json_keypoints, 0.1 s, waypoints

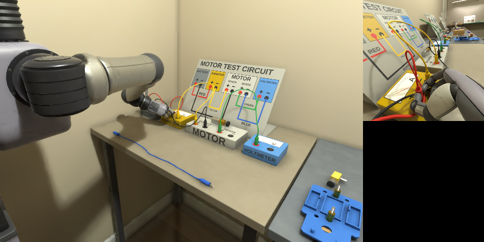R 590 40 50, 81 1 -59, -2 -100 -4, 3, tips 19 27 91, 16 46 91, 6 38 53, -8 36 47. Base. Camera -87 -581 404, 71 58 -39, 64 -77 1
{"arm": {"points": [492.8, 38.8, 121.1, 589.8, 51.5, 50.7, 589.4, 28.6, 49.7], "thumb": [18.6, 26.6, 91.2], "index": [15.8, 46.5, 91.0], "middle": [5.8, 37.8, 53.1], "ring": [-8.2, 35.9, 47.4]}, "base": [0.0, 0.0, 0.000]}

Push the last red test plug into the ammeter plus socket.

{"arm": {"points": [495.2, 39.5, 123.5, 592.1, 54.0, 53.1, 591.7, 28.0, 52.0], "thumb": [14.6, 21.6, 91.2], "index": [14.8, 56.5, 91.0], "middle": [4.8, 37.8, 60.2], "ring": [-8.2, 35.9, 53.4]}, "base": [0.0, 0.6, 0.000]}
